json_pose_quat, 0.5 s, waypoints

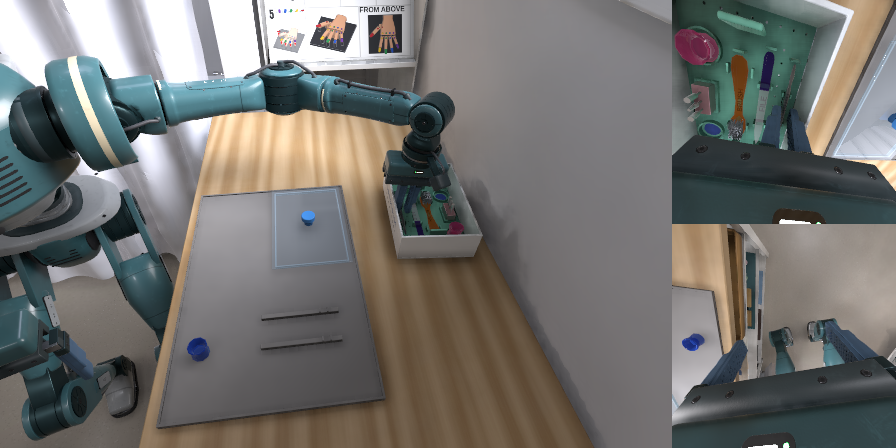R 413 54 92, 0 0 -100, 0 -100 0, 110. L 305 690 43, -4 -9 -100, -42 -90 10, 11. Base. Camera 737 307 565, -62 33 -72, 46 89 1
{"right": {"position": [0.413, 0.054, 0.092], "rotation": [0.000, 1.000, 0.000, 0.000], "gripper": 0.110}, "left": {"position": [0.305, 0.690, 0.043], "rotation": [0.048, 0.975, -0.217, -0.012], "gripper": 0.011}, "base": [0.000, 0.000, 0.000]}

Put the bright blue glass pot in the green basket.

{"left": {"position": [0.320, 0.627, 0.094], "rotation": [0.041, 0.977, -0.210, 0.008], "gripper": 0.042}}
